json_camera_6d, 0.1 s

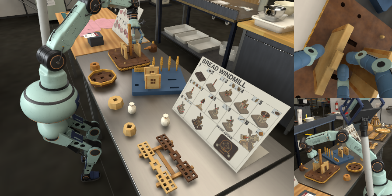R -85 -397 1432, 8 98 16, -91 13 -38, 28, tips 0 -39 146, 12 7 147, -12 7 147. Base. Camera 690, 0 -79 -61
{"arm": {"position": [-0.085, -0.397, 1.432], "rotation": [0.401, 0.120, -0.908, -0.913, 0.135, -0.385], "gripper": 0.028, "thumb": [0.000, -0.039, 0.146], "index": [0.012, 0.007, 0.147], "middle": [-0.012, 0.007, 0.147]}, "base": [0.000, 0.000, 0.000]}

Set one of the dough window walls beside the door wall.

{"arm": {"position": [-0.075, -0.415, 1.409], "rotation": [0.362, 0.144, -0.921, -0.930, 0.123, -0.346], "gripper": 0.028, "thumb": [0.000, -0.039, 0.146], "index": [0.012, 0.007, 0.147], "middle": [-0.012, 0.007, 0.147]}, "base": [0.000, 0.000, 0.000]}
